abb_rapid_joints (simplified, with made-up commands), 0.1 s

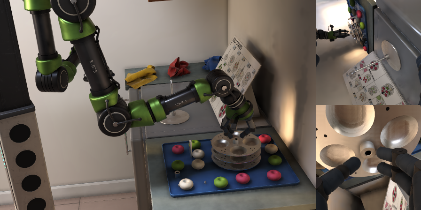R joints 15 5 101 -2 -68 -144, 561 -305 961, 15 31 -94, -73 67 11, 21, tips 0 -19 144, 12 19 146, -12 19 146. L joints 52 -9 107 34 -106 -136, 345 298 986, 18 -92 -35, 30 39 -87, 126, tips 0 75 145, 12 -74 147, -12 -74 147. Torso joints 747. Base. Camera -230 -1378 1704, 38 82 -42, 89 -45 -7
T_ROB_R: MoveAbsJ [15.1,4.8,101.5,-2.2,-68.2,-144.4], v10, fine, tool0;
T_ROB_R: g_MoveTo 20.6;
T_ROB_R: Set_thumb [0.0,-19.0,144.2];
T_ROB_R: Set_index [11.5,18.7,145.5];
T_ROB_R: Set_middle [-11.5,18.7,145.5];
T_ROB_L: MoveAbsJ [51.6,-8.6,107.1,34.2,-105.7,-136.3], v10, fine, tool0;
T_ROB_L: g_MoveTo 126.1;
T_ROB_L: Set_thumb [0.0,75.2,145.4];
T_ROB_L: Set_index [11.5,-74.1,146.5];
T_ROB_L: Set_middle [-11.5,-74.1,146.5];
Set_torso [747.3];
Set_base [0.0,0.0,0.0];

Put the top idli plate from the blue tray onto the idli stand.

T_ROB_R: g_MoveTo 27.9;
T_ROB_R: Set_thumb [0.0,-23.2,145.2];
T_ROB_R: Set_index [11.5,21.6,146.2];
T_ROB_R: Set_middle [-11.5,21.6,146.2];
